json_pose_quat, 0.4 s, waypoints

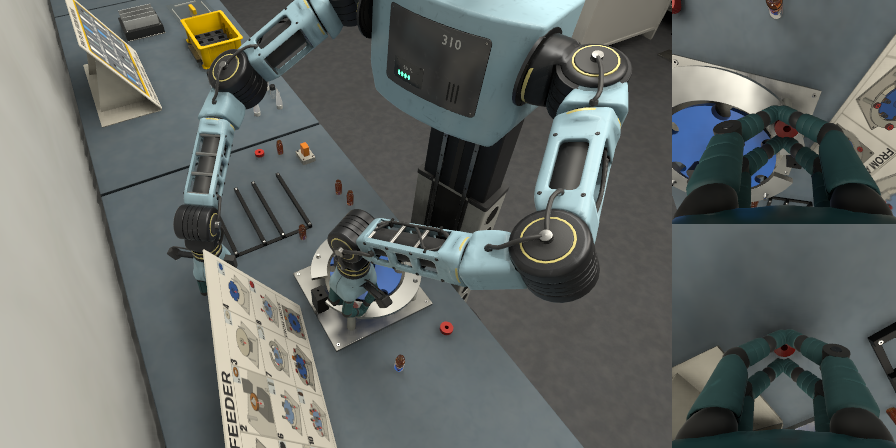R 527 -197 877, 0 1 -100, -82 -57 -1, 0, tips 19 -2 130, 19 6 130, -19 3 130, -19 -5 130. L 385 70 943, 0 0 -100, 100 -9 0, 0, tips 19 -1 128, 19 -9 130, -19 -6 128, -19 3 130. Base. Camera 742 396 1753, -46 -47 -76, -70 71 -2
{"right": {"position": [0.527, -0.197, 0.877], "rotation": [0.005, -0.885, 0.466, 0.001], "gripper": 0.000, "thumb": [0.019, -0.002, 0.130], "index": [0.019, 0.006, 0.130], "middle": [-0.019, 0.003, 0.130], "ring": [-0.019, -0.005, 0.130]}, "left": {"position": [0.385, 0.070, 0.943], "rotation": [0.000, 0.737, 0.676, -0.002], "gripper": 0.000, "thumb": [0.019, -0.001, 0.128], "index": [0.019, -0.009, 0.130], "middle": [-0.019, -0.006, 0.128], "ring": [-0.019, 0.003, 0.130]}, "base": [0.000, 0.000, 0.000]}

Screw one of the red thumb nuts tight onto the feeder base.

{"right": {"rotation": [0.005, -0.885, 0.466, 0.002], "thumb": [0.018, 0.003, 0.127], "index": [0.019, -0.005, 0.125], "middle": [-0.019, -0.006, 0.125], "ring": [-0.019, 0.006, 0.124]}, "left": {"position": [0.385, 0.071, 0.942], "rotation": [0.000, 0.738, 0.674, -0.003], "gripper": 0.010, "thumb": [0.018, 0.017, 0.131], "index": [0.019, -0.019, 0.131], "middle": [-0.019, -0.020, 0.131], "ring": [-0.019, 0.017, 0.131]}}
